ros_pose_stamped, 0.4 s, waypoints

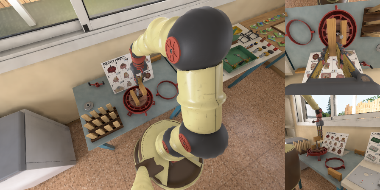R 489 5 1019, 0 0 -100, -5 100 0, 25. Base. Camera 34 168 1706, 44 -18 -88, -38 -93 0
pose: {position: {x: 0.4891, y: 0.0052, z: 1.0190}, orientation: {x: -0.027, y: 1.000, z: -0.002, w: 0.001}}
gripper: {position: 0.0252}
base: {forward: 0.0000, left: 0.0000, turn_left: 0.000}

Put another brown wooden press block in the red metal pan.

pose: {position: {x: 0.4876, y: 0.0075, z: 0.9409}, orientation: {x: -0.043, y: 0.999, z: -0.002, w: -0.002}}
gripper: {position: 0.0000}
